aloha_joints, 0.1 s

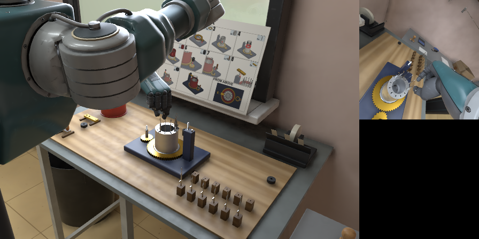R joints 98 1 -123 79 -73 103 -1, 482 -23 178, -5 -10 -99, -32 -94 11, 6, tips 15 32 124, 16 62 125, 6 44 69, -10 41 62, -22 40 56. Torso joints 811. Base. Camera -275 -455 636, 79 38 -48, 45 -89 4
[1.715, 0.025, -2.153, 1.384, -1.279, 1.798, -0.011, 0.06, 0.015, 0.032, 0.124, 0.016, 0.062, 0.125, 0.006, 0.044, 0.069, -0.010, 0.041, 0.062, -0.022, 0.040, 0.056, 0.811, 0.000, 0.000, 0.000]

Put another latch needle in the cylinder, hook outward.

[1.741, 0.041, -2.142, 1.417, -1.267, 1.810, -0.002, 0.00, 0.016, 0.038, 0.123, 0.016, 0.056, 0.124, 0.006, 0.044, 0.073, -0.010, 0.041, 0.065, -0.022, 0.039, 0.060, 0.811, 0.000, 0.000, 0.000]
